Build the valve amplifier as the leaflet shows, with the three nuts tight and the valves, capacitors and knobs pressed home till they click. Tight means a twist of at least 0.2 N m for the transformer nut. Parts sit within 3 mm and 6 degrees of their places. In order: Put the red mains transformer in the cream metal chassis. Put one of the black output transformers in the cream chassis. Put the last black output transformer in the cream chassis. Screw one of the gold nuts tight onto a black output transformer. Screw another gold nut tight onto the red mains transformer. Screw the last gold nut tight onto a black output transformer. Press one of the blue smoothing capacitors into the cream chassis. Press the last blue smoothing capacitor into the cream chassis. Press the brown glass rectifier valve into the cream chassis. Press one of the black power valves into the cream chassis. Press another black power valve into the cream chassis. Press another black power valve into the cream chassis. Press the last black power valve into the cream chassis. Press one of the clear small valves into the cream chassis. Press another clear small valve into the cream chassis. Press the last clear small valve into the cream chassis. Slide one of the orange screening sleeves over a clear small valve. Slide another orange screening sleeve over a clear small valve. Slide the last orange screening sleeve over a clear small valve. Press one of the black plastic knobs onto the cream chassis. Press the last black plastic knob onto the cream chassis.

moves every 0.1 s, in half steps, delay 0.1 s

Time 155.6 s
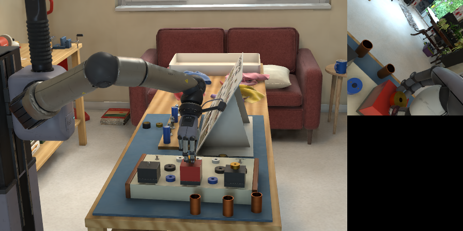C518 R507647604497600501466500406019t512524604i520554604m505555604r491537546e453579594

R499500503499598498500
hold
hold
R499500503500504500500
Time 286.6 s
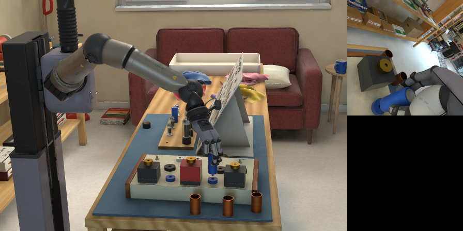C518 R522649601500600500539500408018t513525604i520555605m506555605r491536547e444575643

hold
R499498503
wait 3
R498500501
R498502501
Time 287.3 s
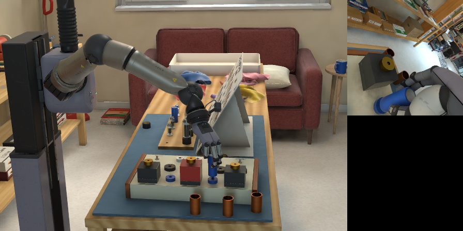C518 R522650601500600500539500408018t513525604i520555605m506555605r491536547e444576643

R498506501
R499506503
R499508503
R499508503
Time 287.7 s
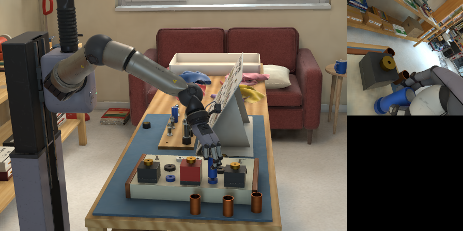C518 R522651601500600500539500408018t513525604i520555605m506555605r491536547e445576643

R499508503
hold
hold
R499512504t503520492i499490497m499490496
R499518504t503525489i498488496m499488495
